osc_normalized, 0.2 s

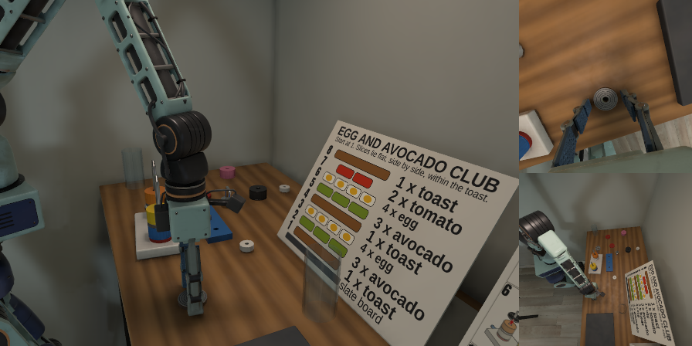R 232 -380 25, 0 0 -100, -48 -88 0, 68. Base. Camera -108 -864 452, 68 65 -34, 69 -73 1

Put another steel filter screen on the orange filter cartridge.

[0.000, 0.000, 0.000, 0.000, 0.000, 0.000, 0.44, 0.000, 0.000, 0.000]
